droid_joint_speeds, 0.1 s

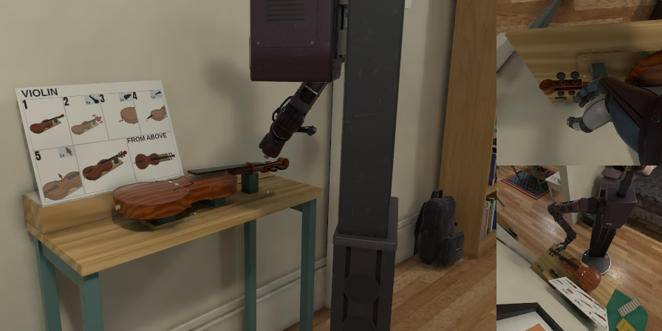R joints -45 76 -27 125 -26 -81 -14, 207 -464 963, 34 -94 -5, 37 18 -91, 27, tips 13 20 104, 20 59 105, 5 59 105, -8 33 53, -18 32 48. Torso joints 831. Base. Camera -151 895 1248, 30 -92 -24, -95 -31 -1

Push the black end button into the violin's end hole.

[0.27, -0.11, 0.50, -0.17, 0.60, 0.08, 0.62, 0.67, 0.000, 0.000, 0.000, 0.000, 0.000, 0.000, 0.000, 0.000, 0.000, 0.000, 0.000, 0.000, 0.000, 0.000, 0.000, 0.000, 0.000, 0.000, 0.00]
